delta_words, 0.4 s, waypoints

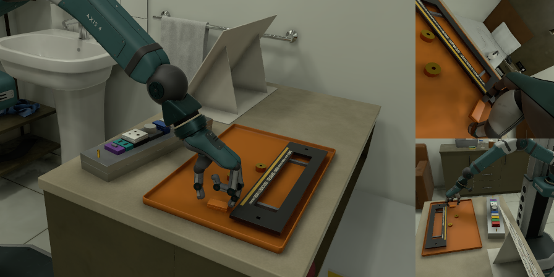R 46 448 684, -3 100 -9, 94 0 -35, 30, tips 15 15 124, 15 78 126, 6 43 74. Base. Camera 475, 3 43 90, 100 -6 0

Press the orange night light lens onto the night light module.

R left 1 down 3 away 1 tipaway 0 open 1t500500500i500500500m500500500 B500500500
